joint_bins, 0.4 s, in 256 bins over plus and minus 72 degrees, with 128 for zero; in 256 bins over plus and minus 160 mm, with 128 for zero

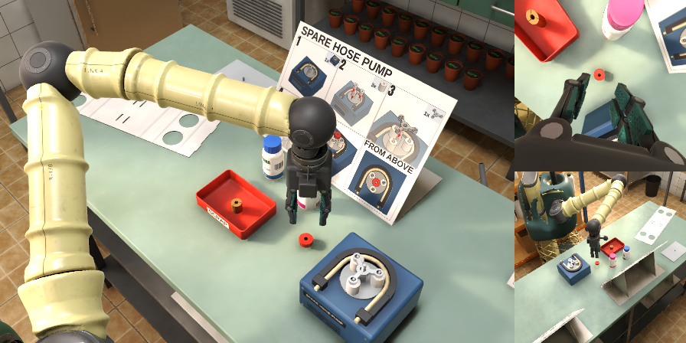R joints 116 -2 -101 123 62 -85 -104, 314 -663 124, 0 0 -100, -30 -95 1, 45. Torso joints 456. Camera -319 -485 956, 67 -9 -74, -19 -98 -5

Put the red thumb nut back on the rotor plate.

127 128 137 132 134 136 110 102 127
